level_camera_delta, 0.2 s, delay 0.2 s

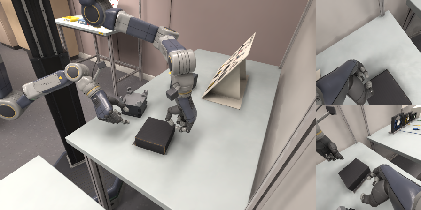R -111 452 555, 71 66 25, 14 21 -97, 28, tips 15 17 125, 15 77 126, 6 43 74, -10 40 66, -21 39 60. L 66 442 484, -46 87 17, -82 -49 30, 1, tips 18 -35 106, 18 -59 107, 7 -43 75, -10 -41 66, -22 -39 59. Base. Camera 527, 2 58 81, 100 -3 0

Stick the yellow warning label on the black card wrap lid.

R496494501500500500500t500499500i500501500m500500500r500500500l500500500 L502491499499500498501t500500500i500499501m500500500r500500500l500500499 B500500500
